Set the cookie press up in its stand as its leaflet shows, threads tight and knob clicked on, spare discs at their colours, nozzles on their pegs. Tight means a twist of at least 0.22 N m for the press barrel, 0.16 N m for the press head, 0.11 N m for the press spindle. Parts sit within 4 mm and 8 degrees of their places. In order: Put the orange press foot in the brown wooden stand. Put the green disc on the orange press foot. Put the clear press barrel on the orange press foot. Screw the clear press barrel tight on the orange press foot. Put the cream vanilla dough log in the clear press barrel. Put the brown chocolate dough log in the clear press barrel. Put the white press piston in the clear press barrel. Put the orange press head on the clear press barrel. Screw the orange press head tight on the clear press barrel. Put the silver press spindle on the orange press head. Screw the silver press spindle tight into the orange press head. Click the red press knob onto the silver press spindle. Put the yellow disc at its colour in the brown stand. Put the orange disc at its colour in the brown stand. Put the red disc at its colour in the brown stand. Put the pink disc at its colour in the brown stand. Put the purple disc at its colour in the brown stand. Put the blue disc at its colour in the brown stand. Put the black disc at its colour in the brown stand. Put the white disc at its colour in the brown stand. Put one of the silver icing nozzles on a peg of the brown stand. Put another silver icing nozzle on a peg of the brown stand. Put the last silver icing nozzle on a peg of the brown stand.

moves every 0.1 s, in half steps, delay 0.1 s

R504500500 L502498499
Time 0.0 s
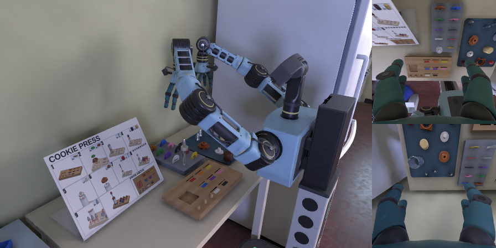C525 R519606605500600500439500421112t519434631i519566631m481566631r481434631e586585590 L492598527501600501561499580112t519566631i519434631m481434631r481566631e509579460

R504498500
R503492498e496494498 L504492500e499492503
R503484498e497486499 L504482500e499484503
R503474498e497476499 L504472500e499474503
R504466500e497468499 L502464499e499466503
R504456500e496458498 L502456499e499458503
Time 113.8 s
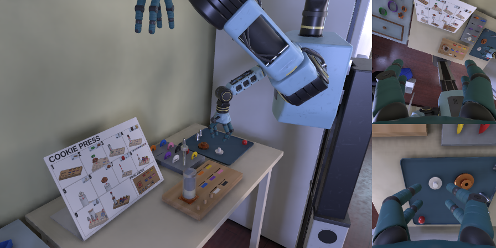C525 R544659568500600499421501561046t519469631i519531631m481531631r481469631e607563581 L476516446501600501533499594112t519566631i519434631m481434631r481566631e513497387

R517530527
hold
hold
hold
hold
hold
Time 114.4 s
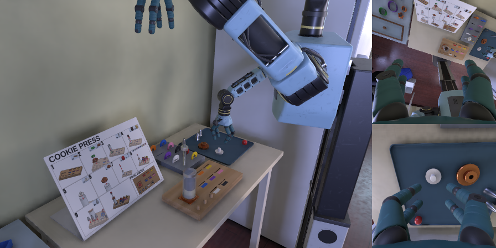C525 R546664573500600499421500561046t519469631i519531631m481531631r481469631e608563581 L476516445501600501533499594112t519566631i519434631m481434631r481566631e513497387

hold
R500498496
hold
R500498496
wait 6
R502518496t500505500i500495500m500495500r500505500
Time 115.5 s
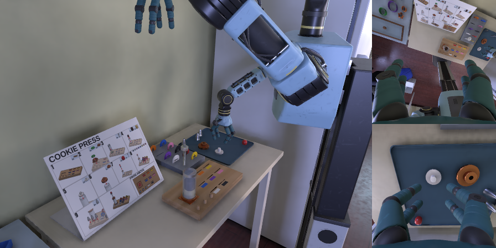C525 R546664573500600499421500561046t519469631i519531631m481531631r481469631e608563581 L476516446501600501533499594112t519566631i519434631m481434631r481566631e513497387

R501536494
R503548493t500505500i500495500
R502548496t500505500i500494500m500495500r500505500
R502542499t500501500i500498500m500499500r500501500
R501536497t500504499i500493498m500493499r500507499
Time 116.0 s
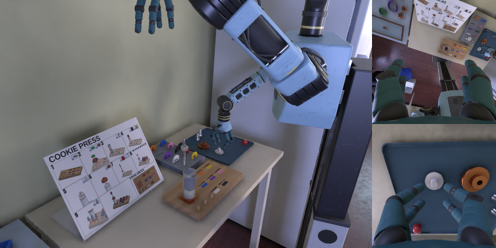C525 R546672572500600499421501561034t519476631i519525631m481526631r481474631e606568579 L476516446501600501533499594112t519566631i519434631m481434631r481566631e513497387

R501522497t500501500i500498500m500498500r500502500
R501512497t500503499i500495499m500495499r500504499
Rt500499500i500501500m500501500r500499500
Rt500499500i500501500m500500501r500500501
Rt500499501m500501501
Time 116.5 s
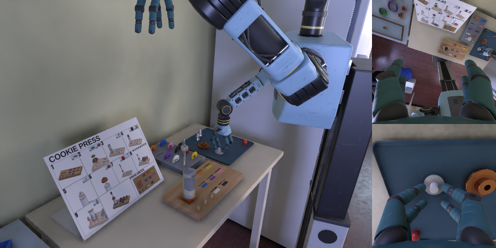C525 R546677572500600499421500561029t519477630i519522631m481523631r481477631e605571577 L476516445501600501533499594112t519566631i519434631m481434631r481566631e513497387

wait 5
R503498501
R504498502
R504500502
hold
hold
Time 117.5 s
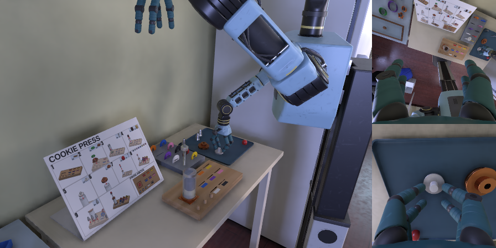C525 R546677573500600499421500561030t519477631i519522631m481523631r481477631e605571577 L476516445501600501533499594112t519566631i519434631m481434631r481566631e513497387

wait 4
Rt500512500i500489501m500488500r500511500
R502498499t500504499i500496499m500495498r500506498
Rt500504499i500497500m500495499r500505499
Rt500505500i500495500m500494500r500506500
Rt500504501i500496501m500497501r500504501
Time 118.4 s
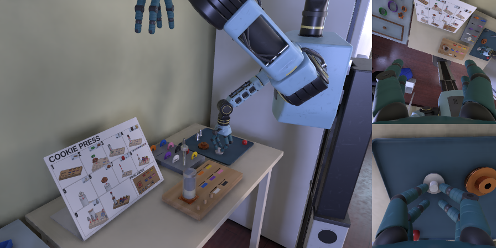C525 R546677573500600499421500561019t519483631i519518631m481517630r481484630e605571577 L476516445501600501533499594112t519566631i519434631m481434631r481566631e513497387

Rt500504500i500496500m500496500
Rr500502499
Rt500505498i500492497m500493497r500507497
Rt500508496i500487494m500489495r500511494
Rt500508496i500486494m500489495r500511495
Rt500508496
